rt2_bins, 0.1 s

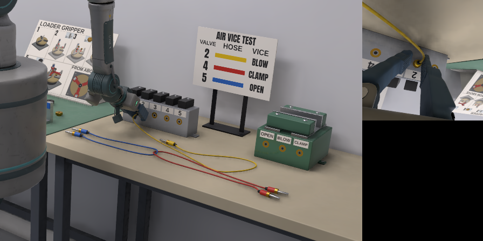R 715 131 47, 80 15 -58, -18 98 0, 24. Camera -696 -1135 607, 76 58 -29, 62 -78 9

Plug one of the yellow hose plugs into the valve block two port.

0 128 128 129 128 128 128 186
